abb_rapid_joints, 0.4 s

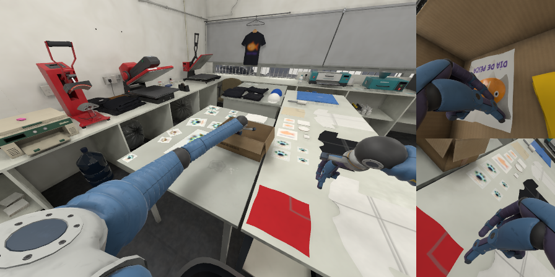R joints 86 54 -84 125 -119 77 -109, 619 -161 202, -9 9 -99, 99 9 -8, 17, tips 17 18 144, 15 67 142, 6 33 80, -9 31 70. L joints 61 23 -48 59 24 -78 54, 990 291 24, -5 -2 -100, -87 -50 6, 9, tips 16 -23 145, 15 -59 142, 6 -35 80, -9 -31 71. Torso joints 421. Camera 81 43 649, 73 41 -54, 49 -87 -1
T_ROB_R: MoveAbsJ [85.9,53.7,-84.0,125.5,-119.4,76.5,-108.9], vmax, fine, tool0;
T_ROB_R: g_MoveTo 16.7;
T_ROB_R: Set_thumb [16.8,18.4,144.5];
T_ROB_R: Set_index [15.1,66.8,142.1];
T_ROB_R: Set_middle [6.3,33.4,80.3];
T_ROB_R: Set_ring [-8.7,31.1,70.4];
T_ROB_L: MoveAbsJ [61.1,22.6,-47.9,59.1,24.1,-77.9,53.8], vmax, fine, tool0;
T_ROB_L: g_MoveTo 9.4;
T_ROB_L: Set_thumb [16.2,-22.7,144.8];
T_ROB_L: Set_index [15.1,-59.4,141.7];
T_ROB_L: Set_middle [6.0,-34.7,79.9];
T_ROB_L: Set_ring [-8.9,-31.4,70.7];
Set_torso [420.6];

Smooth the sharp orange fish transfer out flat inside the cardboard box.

T_ROB_R: g_MoveTo 18.4;
T_ROB_R: Set_thumb [15.0,15.7,143.9];
T_ROB_R: Set_index [15.0,66.7,142.7];
T_ROB_R: Set_middle [6.6,34.7,80.8];
T_ROB_R: Set_ring [-8.7,31.1,70.5];
T_ROB_L: MoveAbsJ [59.9,23.3,-47.8,62.0,23.8,-79.4,54.9], vmax, fine, tool0;
T_ROB_L: g_MoveTo 8.9;
T_ROB_L: Set_thumb [14.7,-23.2,144.3];
T_ROB_L: Set_index [14.8,-59.6,141.7];
T_ROB_L: Set_middle [6.1,-34.2,80.2];
T_ROB_L: Set_ring [-9.6,-31.4,70.1];
